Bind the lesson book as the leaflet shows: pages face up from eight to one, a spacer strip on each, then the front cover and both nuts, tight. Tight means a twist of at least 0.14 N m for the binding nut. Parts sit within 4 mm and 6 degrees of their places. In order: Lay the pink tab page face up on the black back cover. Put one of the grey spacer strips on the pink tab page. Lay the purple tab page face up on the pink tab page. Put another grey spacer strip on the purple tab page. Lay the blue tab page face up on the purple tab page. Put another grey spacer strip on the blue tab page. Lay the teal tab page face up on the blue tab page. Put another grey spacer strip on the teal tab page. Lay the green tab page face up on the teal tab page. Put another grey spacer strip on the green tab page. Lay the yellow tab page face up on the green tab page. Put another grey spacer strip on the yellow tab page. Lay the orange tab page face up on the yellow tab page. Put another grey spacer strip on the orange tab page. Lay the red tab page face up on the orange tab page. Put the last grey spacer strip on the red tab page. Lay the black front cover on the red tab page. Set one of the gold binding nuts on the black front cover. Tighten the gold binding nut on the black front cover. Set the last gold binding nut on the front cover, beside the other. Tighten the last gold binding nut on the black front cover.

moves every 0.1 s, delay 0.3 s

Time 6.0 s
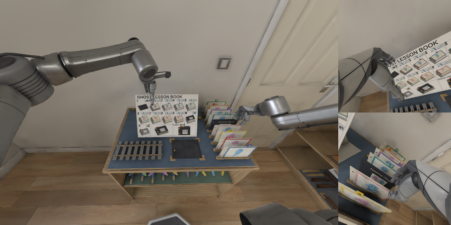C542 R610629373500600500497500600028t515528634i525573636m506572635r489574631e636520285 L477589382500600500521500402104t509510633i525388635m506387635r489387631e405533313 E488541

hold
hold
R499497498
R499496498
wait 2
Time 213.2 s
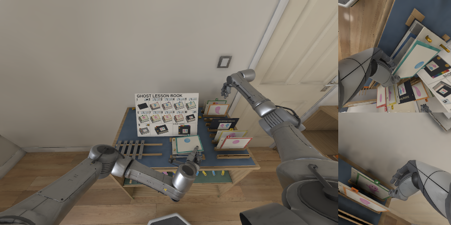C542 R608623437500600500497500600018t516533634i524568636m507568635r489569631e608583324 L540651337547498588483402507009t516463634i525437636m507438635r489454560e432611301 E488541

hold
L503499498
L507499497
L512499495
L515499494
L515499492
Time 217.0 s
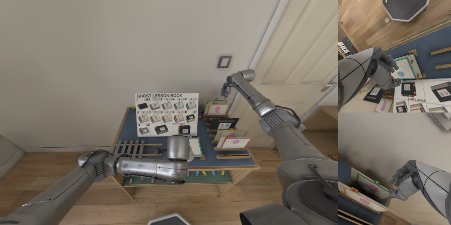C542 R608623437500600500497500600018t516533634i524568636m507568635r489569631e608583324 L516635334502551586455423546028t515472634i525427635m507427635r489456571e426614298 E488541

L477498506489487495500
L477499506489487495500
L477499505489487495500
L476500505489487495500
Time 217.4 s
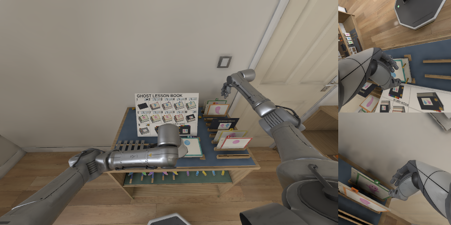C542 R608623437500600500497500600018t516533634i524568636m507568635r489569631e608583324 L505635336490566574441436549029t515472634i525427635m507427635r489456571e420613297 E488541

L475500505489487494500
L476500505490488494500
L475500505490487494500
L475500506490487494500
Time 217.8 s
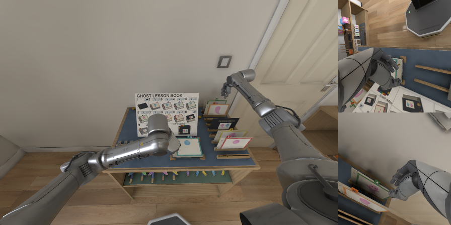C542 R608623437500600500497500600018t516533634i524568636m507568635r489569631e608583324 L496636338483578560427449546029t515472634i525427635m507427635r489456571e414614294 E488541

L475501506490487493500
L475502506490487493500
L474502506490487493500
L474502506490487493500
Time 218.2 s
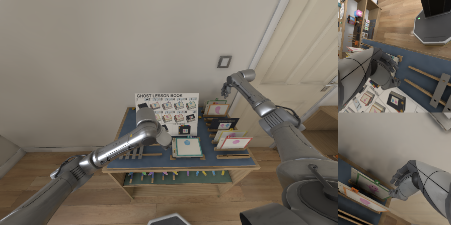C542 R608623437500600500497500600018t516533634i524568636m507568635r489569631e608583324 L487637339481587546417461540029t515472634i525427635m507427635r489456571e408616290 E488541

L474502505490488493500
L474502505491488493500e491505489
L474502506491488493500
L475503505491488492500
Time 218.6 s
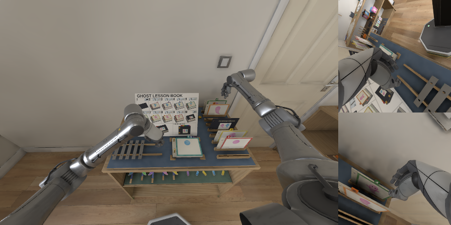C542 R608623437500600500497500600018t516533634i524568636m507568635r489569631e608583324 L476638341484595528406477526029t515472634i525427635m507427635r489456571e402618285 E488541

L476503505492489493500
L477505504492490493500
L480508504493491494500
L483513503494492495500
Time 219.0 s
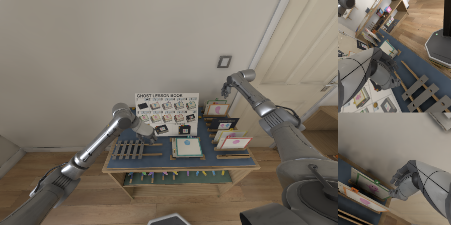C542 R608623437500600500497500600018t516533634i524568636m507568635r489569631e608583324 L466639343491599512401490512029t515472634i525427635m507427635r489456571e398619280 E488541

L488518501496494497500
L493520500
L498520500500499499500
L500517499
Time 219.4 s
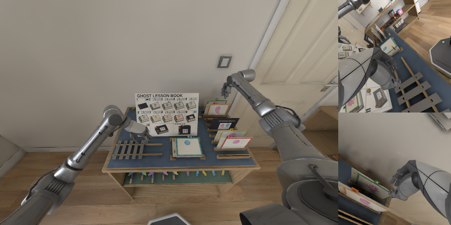C542 R608623437500600500497500600018t516533634i524568636m507568635r489569631e608582324 L459642344499600502400499501029t515472634i525427635m507427635r489456571e395621275 E488541

L500513499
L499508499
L499504499
hold
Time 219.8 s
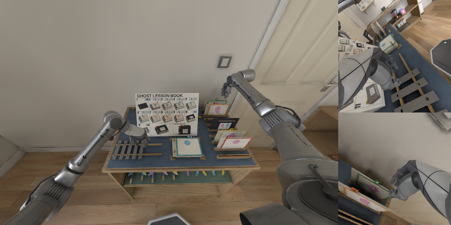C542 R608623437500600500497500600018t516533634i524568636m507568635r489569631e608583324 L457651345501600499400501497029t515472634i525427635m507427635r489456571e395623272 E488541

hold
hold
L498504498
L498508498
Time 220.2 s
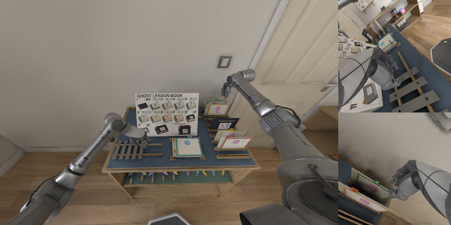C542 R608623437500600500497500600018t516533634i524568636m507568635r489569631e608582324 L457654345501600500400501497029t515472634i525427635m507427635r489456571e396624272 E488541

L498511498
L498511499
L498510498
L499508498
L501507499
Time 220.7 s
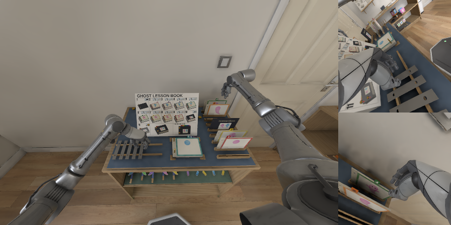C542 R608623437500600500497500600018t516533634i524568636m507568635r489569631e608582324 L456657345501600499400501497029t515472634i525427635m507427635r489456571e396625271 E488541

L502505499
L502503499
L502501499
hold
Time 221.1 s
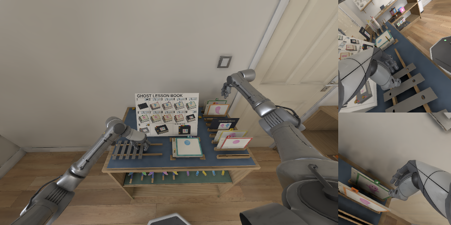C542 R608623437500600500497500600018t516533634i524568636m507568635r489569631e608582324 L456661345501600500400501497029t515472634i525427635m507427635r489456571e396626270 E488541

hold
hold
Lt501496500i500503500m500503500
Lt501495500i500505500m500505500
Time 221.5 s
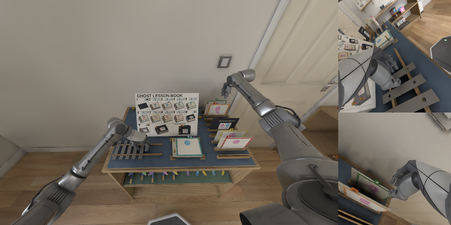C542 R608623437500600500497500600018t516533634i524568636m507568635r489569631e608582324 L457662345501600500400501497029t515472634i525427635m507427635r489456571e397626270 E488541

Lt501495500
Lt501496500i500505500m500505500
Lt500499500i500505500m500505500
Li500501500m500501500
Lt501494498i500501499m499501498r500500499
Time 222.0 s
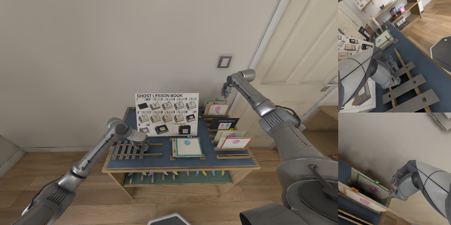C542 R608623437500600500497500600018t516533634i524568636m507568635r489569631e608582324 L457662345501600500400501497020t516467634i525431635m507432635r489456571e397626270 E488541

Lt501489497i499502499m499503498r500500497
Lt501490497
Lt501492498i499504499r500500497
Lt500492498i500505498m500505498r500500497
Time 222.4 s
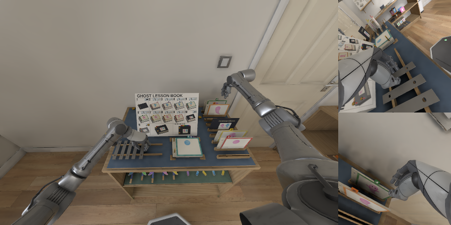C542 R608623437500600500497500600018t516533634i524568636m507568635r489569631e608582324 L457662345501600500400501497018t516467634i526432635m507433635r489456571e397626270 E488541

Lt500493498r500500497
Lt500492498r500500497
L499498498t500492498i499504499r500499497
L499495498t500492498m500504499r500499497e503500503
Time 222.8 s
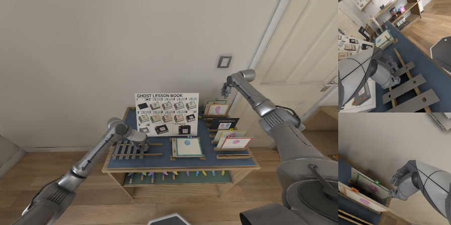C542 R608623437500600500497500600018t516533634i524568636m507568635r489569631e608582324 L457662345501600500400501497017t516466634i526433635m507433635r489456566e397626270 E488541

L500490499t500492498r500499497
L501486499t500492498
L503483499t500492498r500499498
L507480499t500492498
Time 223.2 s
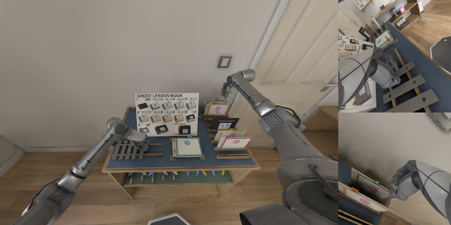C542 R608623437500600500497500600018t516533634i524568636m507568635r489569631e608582324 L457661344501600500400501497017t516466634i525433635m507433635r489455563e397626269 E488541

L514478500t500492498r499499499
L521478500t500492498
L528482500t500492498r500499500
L533486500t500492498
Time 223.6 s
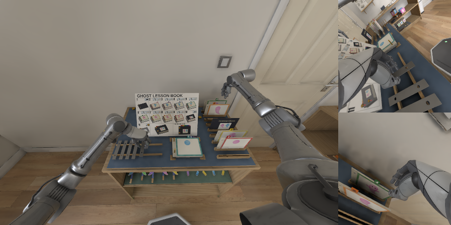C542 R608623437500600500497500600018t516533634i524568636m507568635r489569631e608582324 L459655345501600500400501497017t516466634i525433635m507433635r489454560e397625271 E488541

L537490501500501500500t500492498
L538495502t500492498e528501517
L537498503t500492498
L535500502t500492498
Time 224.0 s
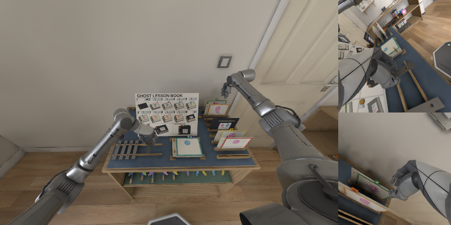C542 R608623437500600500497500600018t516533634i524568636m507568635r489569631e608582324 L471647345501600499400501497017t516466634i525433635m507433635r489453560e402624277 E488541

L532499502t500492498
L529499501t500492498
L526498501t500492498
L525499501t500492498e510491513
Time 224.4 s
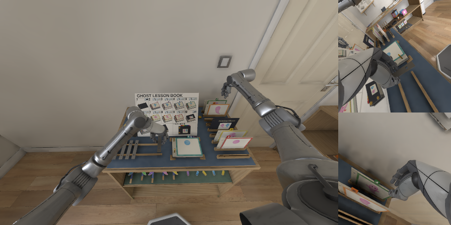C542 R608623437500600500497500600018t516533634i524568636m507568635r489569631e608582324 L487646347500600499400500498017t516466634i525433635m507433635r489453560e412624283 E488541

L522500500t499492498
L519500501501501500500t499492498e505489513
L517502500t499492498e504489512
L514502500t499492498e502489511
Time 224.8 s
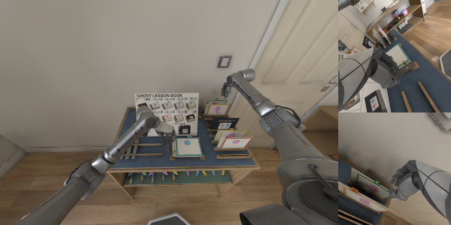C542 R608623437500600500497500600018t516533634i524568636m507568635r489569631e608582324 L496646348500600499400500498017t516466634i525433635m507433635r489453560e419623287 E488541

L512503499t499492498e502493508
L509504498t499492498e501494507
L506504498t499492498
L504503499t499492498e499493505
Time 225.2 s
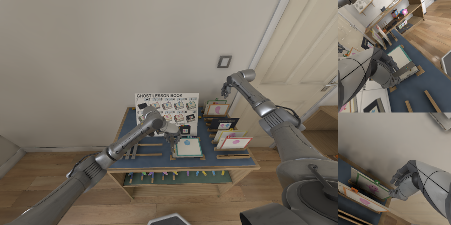C542 R608623437500600500497500600018t516533634i524568636m507568635r489569631e608582324 L505648348500600500400500499017t516466634i525433635m507433635r489453560e420619291 E488541

Lt499492498
L500500499t499492498
Lt499492498
Lt499492498
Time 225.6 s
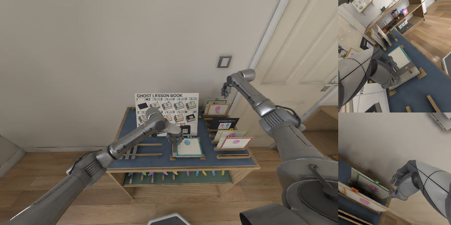C542 R608623437500600500497500600018t516533634i524568636m507568635r489569631e608583324 L507650348500600500400500499017t516466634i525433635m507433635r489453560e420617293 E488541

Lt499492498
Lt499492498
L500500499500499500500t499492498
L500502499t499492498
L499504499t499492498
L499504499t499492498
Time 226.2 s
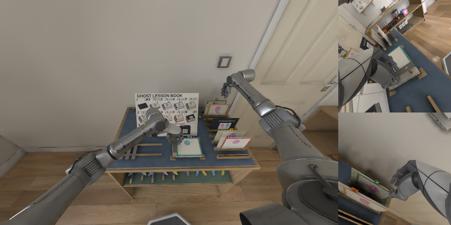C542 R608623437500600500497500600018t516533634i524568636m507568635r489569631e608583324 L508650348500600500400500499017t516466634i525433635m507433635r489453560e420616294 E488541

L499504499t499492498i500503499
L500504498t499492498
L499505498t499492498
L499504498t499492498
